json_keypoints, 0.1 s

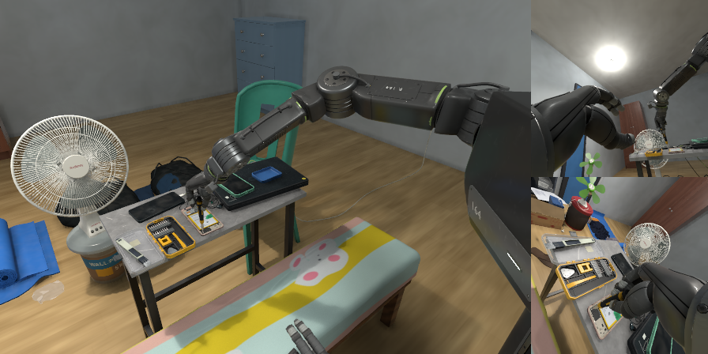R 679 -271 98, 2 -5 -100, 95 -32 4, 6, tips 12 30 104, 19 48 105, 5 49 105, -8 36 46, -19 35 42. L 398 83 110, 53 -82 -19, -42 -7 -90, 41, tips 12 -13 105, 20 -66 106, 5 -66 105, -8 -34 55, -18 -33 50. Camera 416 414 602, 11 -86 -50, -99 -12 0
{"right": {"points": [676.5, -264.9, 218.2, 666.9, -267.3, 97.9, 691.4, -275.5, 98.9], "thumb": [12.5, 30.3, 103.9], "index": [19.3, 48.1, 104.9], "middle": [5.0, 49.3, 104.5], "ring": [-8.1, 36.0, 46.4], "little": [-18.5, 34.8, 42.3]}, "left": {"points": [334.2, 181.8, 132.0, 385.5, 80.7, 82.3, 411.2, 85.0, 137.2], "thumb": [12.4, -12.6, 104.7], "index": [19.8, -65.8, 105.5], "middle": [5.1, -66.2, 105.2], "ring": [-8.4, -33.9, 55.2], "little": [-18.0, -33.1, 49.7]}}

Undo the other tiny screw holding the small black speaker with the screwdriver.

{"right": {"points": [673.8, -268.4, 216.5, 668.4, -273.1, 96.3, 688.3, -271.7, 97.0], "thumb": [13.8, 48.8, 96.2], "index": [17.5, 38.0, 100.7], "middle": [4.7, 39.8, 99.7], "ring": [-8.2, 35.3, 47.1], "little": [-18.3, 34.8, 42.2]}, "left": {"points": [334.6, 181.7, 131.9, 385.9, 80.6, 82.0, 411.6, 84.9, 136.9], "thumb": [12.4, -12.7, 104.7], "ring": [-8.4, -33.7, 55.2], "little": [-17.5, -33.1, 48.9]}}
